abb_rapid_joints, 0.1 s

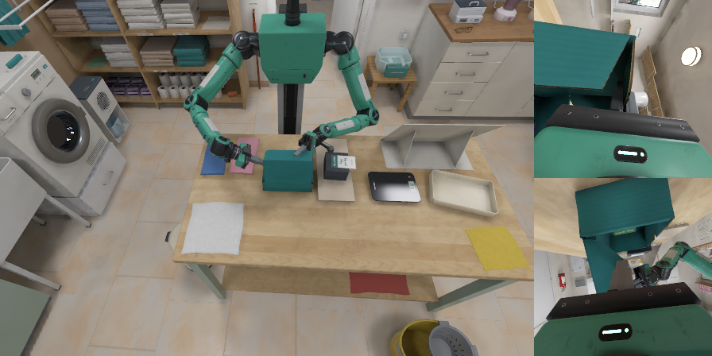R joints 56 39 -55 83 115 -66 115, 662 -122 1028, 0 87 -50, -100 0 0, 0. L joints 33 28 -46 108 -18 -18 142, 678 33 1103, 80 -57 16, -19 0 98, 2. Torso joints 707. Base. Camera 1433 0 1988, -58 -8 -81, -7 100 -5
T_ROB_R: MoveAbsJ [55.7,39.2,-54.6,82.8,114.8,-65.9,115.0], vmax, fine, tool0;
T_ROB_R: g_MoveTo 0.0;
T_ROB_L: MoveAbsJ [32.6,27.8,-46.0,107.6,-18.4,-18.3,142.1], vmax, fine, tool0;
T_ROB_L: g_MoveTo 2.4;
Set_torso [706.6];
Set_base [0.0,0.0,0.0];

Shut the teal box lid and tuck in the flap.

T_ROB_R: MoveAbsJ [55.2,39.4,-54.6,83.3,114.7,-65.6,114.9], vmax, fine, tool0;
T_ROB_L: MoveAbsJ [31.8,28.4,-46.2,109.4,-18.0,-19.6,141.8], vmax, fine, tool0;
T_ROB_L: g_MoveTo 0.0;
Set_base [0.0,0.1,0.0];
